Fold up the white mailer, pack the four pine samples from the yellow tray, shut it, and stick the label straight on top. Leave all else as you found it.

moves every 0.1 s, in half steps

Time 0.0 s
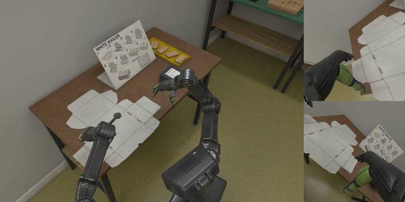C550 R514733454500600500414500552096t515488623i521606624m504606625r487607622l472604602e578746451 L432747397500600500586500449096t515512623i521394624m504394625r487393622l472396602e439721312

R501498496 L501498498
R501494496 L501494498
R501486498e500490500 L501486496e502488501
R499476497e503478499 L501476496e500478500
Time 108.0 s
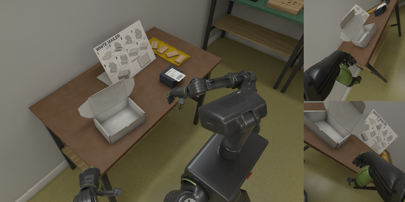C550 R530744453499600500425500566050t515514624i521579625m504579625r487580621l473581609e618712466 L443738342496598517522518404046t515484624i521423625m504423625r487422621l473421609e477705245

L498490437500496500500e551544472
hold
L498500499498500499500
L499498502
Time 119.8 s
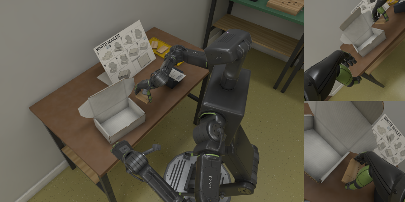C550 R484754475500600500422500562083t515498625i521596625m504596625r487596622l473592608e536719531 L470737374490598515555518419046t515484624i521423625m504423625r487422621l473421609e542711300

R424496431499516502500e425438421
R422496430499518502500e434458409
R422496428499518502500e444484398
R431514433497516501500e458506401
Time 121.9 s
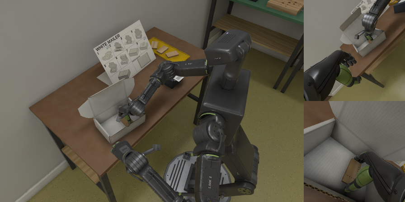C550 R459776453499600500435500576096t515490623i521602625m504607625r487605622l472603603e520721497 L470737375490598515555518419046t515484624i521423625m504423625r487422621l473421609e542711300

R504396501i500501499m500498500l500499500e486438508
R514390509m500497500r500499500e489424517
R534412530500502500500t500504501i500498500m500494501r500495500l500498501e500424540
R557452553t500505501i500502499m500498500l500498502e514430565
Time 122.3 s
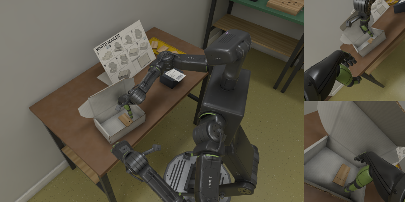C550 R462755455499600500435499576096t515490623i521599626m504605625r487603622l472602603e518706503 L470737374490598515555518419046t515484624i521423625m504423625r487422621l473421609e542711300

R575482573501504498500t500512503i500501500m500497501r500495500l500497502e527448581
R582492582t500505500m500495500r500496500l500499500e538460585
R583498580499504497500t500504500i500495499m500489500r500495500l500496502e544448581
R584502577t500500499m500495500r500495500l500496502e549448574
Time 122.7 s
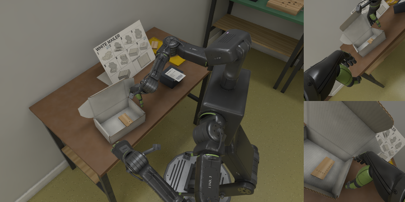C550 R478753471499600500437500578084t515499625i521598627m504598625r487597622l473598606e526694521 L470737375490598515555518419046t515484624i521423625m504423625r487422621l473421609e542711300

R587502576501504498500t500502500i500493499m500495500r500495500l500495502
R586500573t500503500i500500499m500495500r500495500l500496502
R581500573501504498500t500510500i500498500m500490500r500495500l500496501
R575498578i500497500m500495500r500495500l500494502e573492568
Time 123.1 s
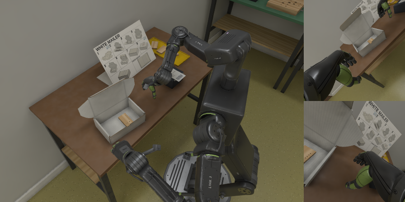C550 R496753487499600500439500579074t515502625i521592626m504590625r487591622l473592608e539691537 L470737375490598515555518419046t515484624i521423625m504423625r487422621l473421609e542711300

R565494582500504500500t500503500i500496500m500495500r500495500l500495501
R554492589t500502500i500497500r500496500
R544494593499504497500i500497500
R535492601501504498500t500504500i500498500
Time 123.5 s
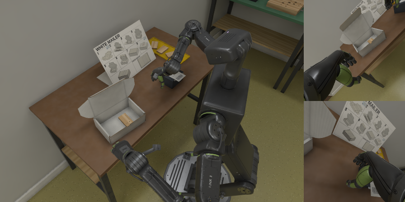C550 R508752506500600499441500581064t515508625i521587626m504586625r487586622l473587609e560691551 L470737375490598515555518419046t515484624i521423625m504423625r487422621l473421609e542711300

R533492606500504500500t501513499i500494500m500496500
R536494610500504500500t500502500i500499500m500499500e627504533
R545496609500504500500t500497500i500499500
R555498608m500502500
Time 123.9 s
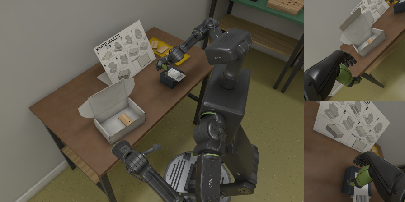C550 R514751526500600499443501582054t515515625i521584626m504583625r487586622l473587609e588692559 L470737375490598515555518419046t515484624i521423625m504423625r487422621l473421609e542711300

R566500604502504501500m500501500
R573498596
R577498585500504500500
R580498577500504500500
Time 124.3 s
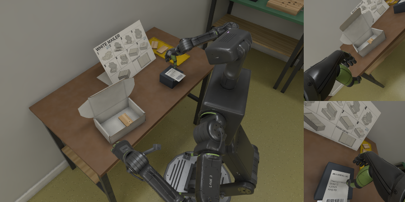C550 R531751550500600499445500584061t515509625i521584626m504585625r487586622l473587609e617698556 L470737375490598515555518419046t515484624i521423625m504423625r487422621l473421609e542711300

R579500575500504500500e607532455
R576500576502504501500
R561502581502506501500
R541506590501506498500
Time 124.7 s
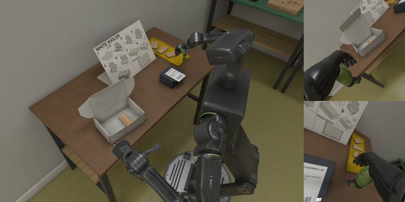C550 R547751566499600500448500585061t515509625i521584626m504585625r487586622l473587609e637704546 L470737375490598515555518419046t515484624i521423625m504423625r487422621l473421609e542711300

R510514593501508498500
R479522597500510500500
R457530597500510500500
R447532595502512501500
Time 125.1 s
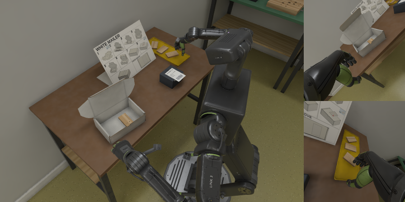C550 R545756587500600499453501588061t515509625i521584626m504585625r487586622l473587609e631702550 L470737375490598515555518419046t515484624i521423625m504423625r487422621l473421609e542711300

R446532593502512501500
R448530594502512501500
R460522572502510501500
R478510535
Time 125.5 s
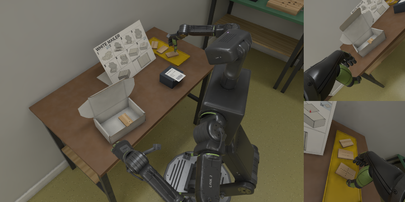C550 R535763606500600499461501592061t515509625i521584626m504585625r487586622l473587609e615699556 L470737375490598515555518419046t515484624i521423625m504423625r487422621l473421609e542711300

hold
hold
hold
hold
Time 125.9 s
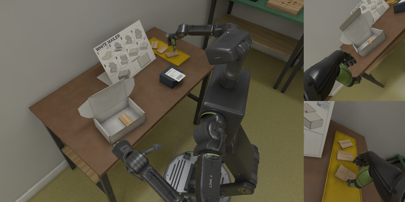C550 R534763607499600500461500592061t515509625i521584626m504585625r487586622l473587609e614699557 L470737375490598515555518419046t515484624i521423625m504423625r487422621l473421609e542711300

R501542496
R503580493
R502570494500498500500
R499536497
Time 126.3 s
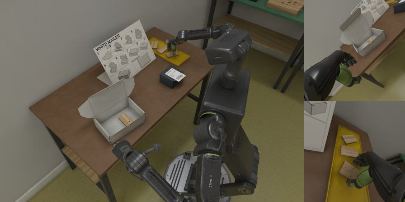C550 R534775606500600500461500592061t515509625i521584626m504585625r487586622l473587609e611700557 L470737375490598515555518419046t515484624i521423625m504423625r487422621l473421609e542711300

R501516498
hold
hold
hold
R500498500t500511500i500489500m500488500r500488500l500488500
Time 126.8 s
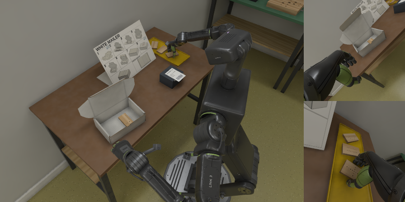C550 R534777606499600500461500592061t515509625i521584626m504585625r487586622l473587609e611700557 L470737375490598515555518419046t515484624i521423625m504423625r487422621l473421609e542711300

hold
Rt500511500i500489500m500489500r500489500l500490500
Rt500499500i500499500m500499500r500494500l500495500
R501498498t501511498i500495499m500499499r500499500
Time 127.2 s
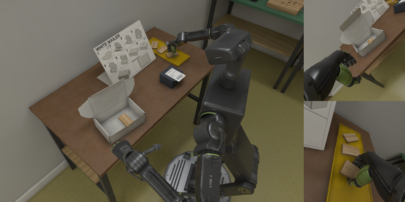C550 R534777606499600500461500592047t515514625i521576626m504575626r487575622l473575609e610700557 L470737375490598515555518419046t515484624i521423625m504423625r487422621l473421609e542711300

Rt501523495i500490497m500496498r500498499
Rt502531492i500486497m500493498r500497499
Ri500485497
R501474498t501529493i500482497m501490498l500498500
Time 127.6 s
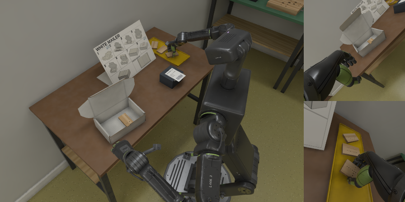C550 R534777606499600500461500592044t516517624i521577625m504576625r487575622l473573609e611700557 L470737375490598515555518419046t515484624i521423625m504423625r487422621l473421609e542711300

R501430498t500528493r501496499
R503422499
R503456497
R501488498
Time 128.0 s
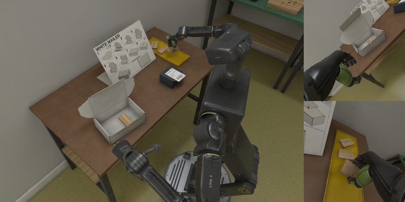C550 R535765606499600500461500592044t516517624i521576626m504576625r488575621l473571609e614699556 L470737375490598515555518419046t515484624i521423625m504423625r487422621l473421609e542711300

hold
hold
hold
R520484463500474500500
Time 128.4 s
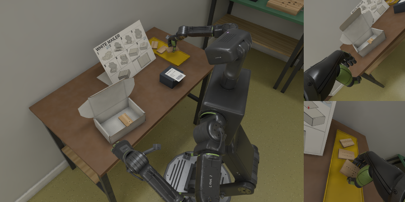C550 R534765606499600500461500592044t516517624i521576626m504576625r488575621l473571609e614699556 L470737375490598515555518419046t515484624i521423625m504423625r487422621l473421609e542711300

R541470426500446500500
R553460411500436500500t499529492
R554460409500436500500
R549462410500434500500
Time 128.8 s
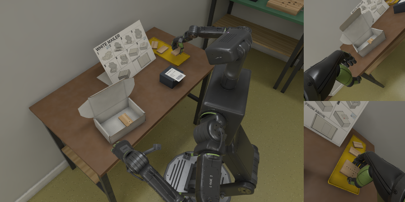C550 R544758589500600500426500567044t515516624i521576626m504576625r488575621l473571609e634700548 L470737375490598515555518419046t515484624i521423625m504423625r487422621l473421609e542711300

R540464410498434499500e568510455
R520470407498442499500e544510468
R496478402497452501500e520512482
R469488401498462499500
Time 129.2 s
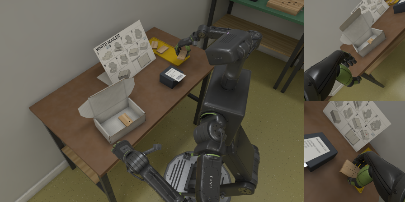C550 R549753572500600501406500535044t515516624i521575626m504576625r488575621l473571609e644703541 L470737375490598515555518419046t515484624i521423625m504423625r487422621l473421609e542711300

R452496401498472499500
R446500400498476499500
R445496402497476501500
R443496402500476500500e442496536
